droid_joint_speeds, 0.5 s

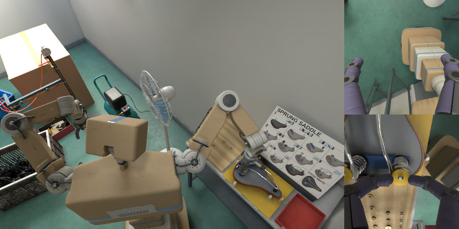R joints 129 33 86 127 57 14 -19, 64 -574 125, 0 0 -100, -55 84 0, 21, tips 0 -21 130, 0 17 131. L joints 134 34 -105 117 -84 36 -100, 331 238 264, 0 0 -100, 0 -100 0, 126, tips 0 75 146, 0 -74 147. Torso joints 496. Base. Camera -374 -193 1203, 63 -3 -77, -13 -99 -7

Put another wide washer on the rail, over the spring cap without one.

[0.00, 0.01, 0.01, 0.00, 0.00, -0.01, 0.00, 0.79, 0.000, -0.020, 0.007, 0.000, 0.028, 0.009, 0.00, 0.00, 0.00, 0.00, 0.00, 0.00, 0.00, 0.00, 0.000, 0.000, 0.000, 0.000, 0.000, 0.000, 0.000, 0.000, 0.000, 0.000]
